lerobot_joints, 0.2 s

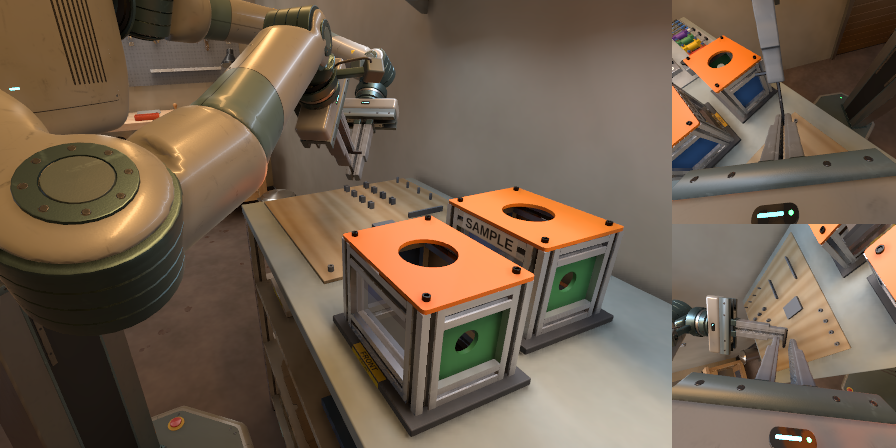R joints 62 7 -71 110 -117 67 -86, 463 244 253, 0 71 -71, 0 -71 -71, 18. L joints 68 78 -87 114 -57 54 -73, 462 304 199, 0 -71 -71, -100 0 0, 4. Torso joints 863. Base. Camera 671 -416 422, -30 86 -41, 95 32 -3
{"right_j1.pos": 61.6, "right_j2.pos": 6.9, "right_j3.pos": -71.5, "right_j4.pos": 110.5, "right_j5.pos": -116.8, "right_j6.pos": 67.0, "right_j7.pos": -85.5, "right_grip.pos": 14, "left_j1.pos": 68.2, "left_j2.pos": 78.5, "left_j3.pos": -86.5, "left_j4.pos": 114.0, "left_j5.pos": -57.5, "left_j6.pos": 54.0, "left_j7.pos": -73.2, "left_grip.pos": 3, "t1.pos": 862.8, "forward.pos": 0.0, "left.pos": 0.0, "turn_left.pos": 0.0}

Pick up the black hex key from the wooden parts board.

{"right_j1.pos": 60.7, "right_j2.pos": 5.6, "right_j3.pos": -72.5, "right_j4.pos": 108.6, "right_j5.pos": -118.2, "right_j6.pos": 65.9, "right_j7.pos": -86.1, "right_grip.pos": 14, "left_j1.pos": 68.2, "left_j2.pos": 78.5, "left_j3.pos": -86.5, "left_j4.pos": 114.1, "left_j5.pos": -57.4, "left_j6.pos": 54.0, "left_j7.pos": -73.2, "left_grip.pos": 0, "t1.pos": 862.8, "forward.pos": 0.0, "left.pos": 0.0, "turn_left.pos": 0.0}
